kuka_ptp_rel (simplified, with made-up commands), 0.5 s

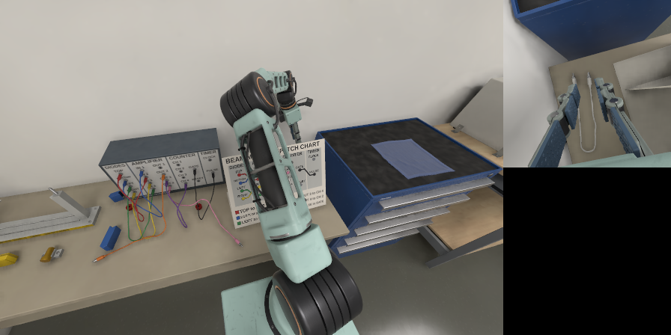R joints -11 55 -50 70 21 62 62, 617 -259 195, -1 -37 -93, -100 2 0, 28. Torso joints 418. Base. Head -14 46. Camera -2 115 706, 68 -17 -72, -25 -97 0

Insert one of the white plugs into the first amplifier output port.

PTP_REL {A1 0.78, A2 4.91, A3 0.76, A4 -0.17, A5 3.02, A6 -3.81, A7 -0.06}
